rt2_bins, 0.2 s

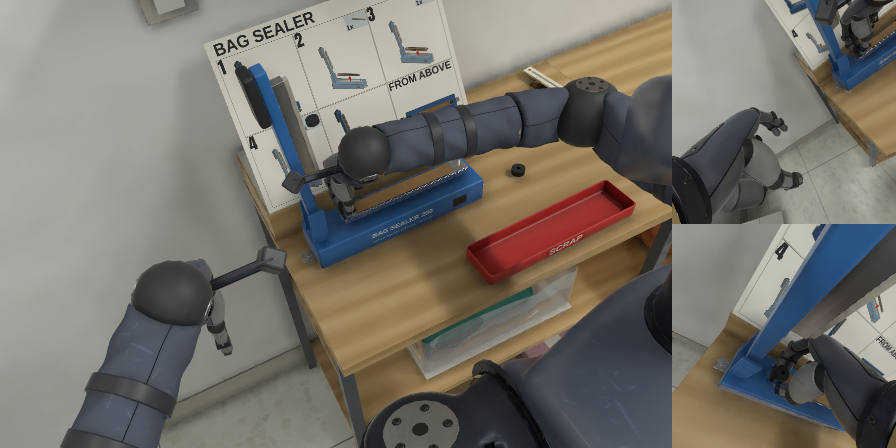R 578 98 91, 0 0 -100, 100 -9 0, 19, tips 15 31 123, 24 64 125, 6 65 125, -10 40 61, -21 40 56. L 395 358 184, 0 0 -100, -100 0 0, 70, tips 15 -4 125, 24 -89 126, 6 -89 125, -10 -40 66, -22 -39 60. Base. Camera -74 310 810, 64 -19 -74, -41 -90 -12

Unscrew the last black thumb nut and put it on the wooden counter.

0 128 128 128 127 128 210 245 128 128 128 128 128 128 128 128 128 128 128 127 128 128 127 128 128 128 128 128 128 68 128 128 128 128 128 128 128 128 128 128 128 128 128 128 128 128 128 128
